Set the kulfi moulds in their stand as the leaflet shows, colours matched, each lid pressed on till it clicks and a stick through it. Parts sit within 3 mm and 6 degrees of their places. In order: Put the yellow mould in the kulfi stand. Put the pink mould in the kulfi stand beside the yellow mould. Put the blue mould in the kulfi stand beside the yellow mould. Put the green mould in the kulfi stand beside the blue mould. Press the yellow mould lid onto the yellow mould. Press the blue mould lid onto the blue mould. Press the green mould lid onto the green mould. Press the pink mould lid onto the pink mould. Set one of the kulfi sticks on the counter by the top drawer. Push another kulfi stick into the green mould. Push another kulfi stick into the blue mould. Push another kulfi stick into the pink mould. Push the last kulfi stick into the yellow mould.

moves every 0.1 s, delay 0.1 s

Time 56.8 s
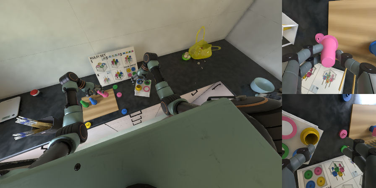C561 R494659363458589486418456464054t500464645i512535647m488535647e544619298 L422665344543589514416545470020t500519645i512481647m488482646e425617260 E480561

R495490491494500515500 L516487496506500485500t500494498i500506498m500504499
R495491491494501515500 L516487496505500484500
R495491491494501515500 L515488496505500485500
R495492491493500515500 L515488496506500485500
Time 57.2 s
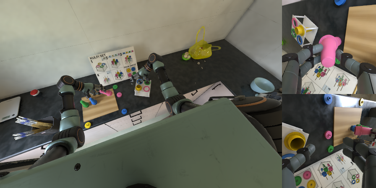C561 R491654359439576479430436469054t500464645i512535647m488535647e551620298 L429659343562576520429565474021t500519645i512481647m488482646e422618256 E480561

R495492491494500515500 L515489495506500485500
R494493491494500515500 L516490495505500485500
R495494491494500515500 L516492496505500485500
R495495491494501515500 L515494496506500485500
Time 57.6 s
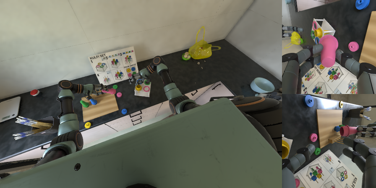C561 R488650356424558472447419476054t500464645i512535647m488535647e555621297 L436654342577558526446582480021t500519645i512481647m488482646e421620252 E480561

R494497490494501515500 L515495496506500485500
R493497490494500515500 L515495496505500485500
R494497490494500514500 L515495496505500485500
R494498490494501514500 L515496496506500485500
